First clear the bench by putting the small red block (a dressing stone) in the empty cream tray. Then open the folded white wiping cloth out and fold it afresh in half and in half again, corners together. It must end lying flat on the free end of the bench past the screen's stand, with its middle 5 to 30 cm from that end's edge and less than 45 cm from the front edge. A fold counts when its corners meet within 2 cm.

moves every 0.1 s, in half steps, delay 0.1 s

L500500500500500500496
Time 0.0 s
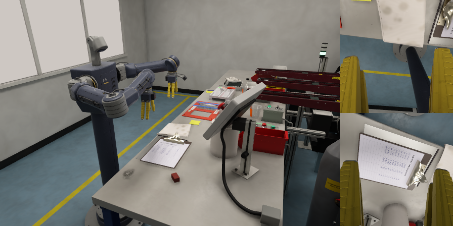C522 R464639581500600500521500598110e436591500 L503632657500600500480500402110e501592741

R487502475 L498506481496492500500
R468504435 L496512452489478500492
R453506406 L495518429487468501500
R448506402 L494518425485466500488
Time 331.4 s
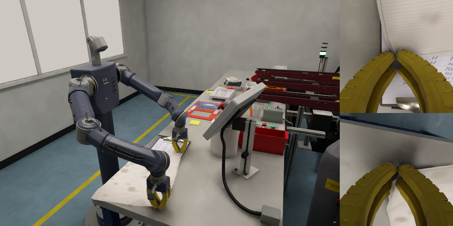C522 R484695452500600500407500537001e406615483 L512696568500600500402500518001e490641651

hold
hold
hold
hold
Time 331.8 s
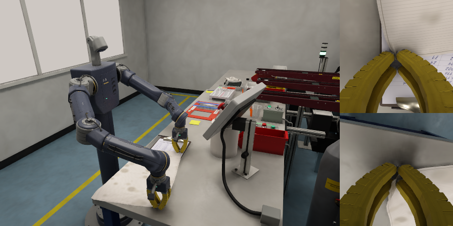C522 R484695452500600500407500537000e406615483 L512696568500600500402500518001e490641651

hold
hold
hold
hold
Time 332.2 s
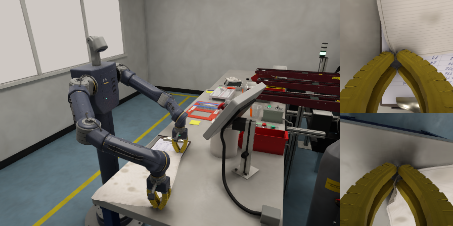C522 R484695452500600500407500537000e406615483 L512696568500600500402500518001e490641651

hold
hold
hold
hold
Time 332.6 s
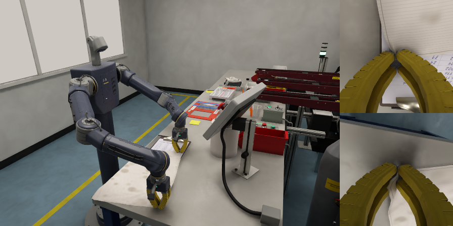C522 R484695452500600500407500537000e406615483 L512696568500600500402500518001e490641651

hold
hold
hold
hold
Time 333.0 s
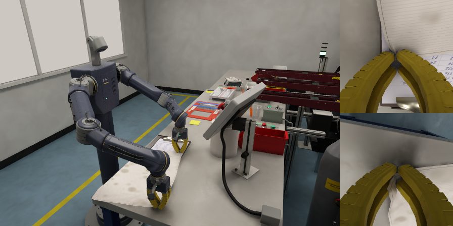C522 R484695452500600500407500537000e406615483 L512696568500600500402500518001e490641651

hold
hold
hold
R500500496 L507490494
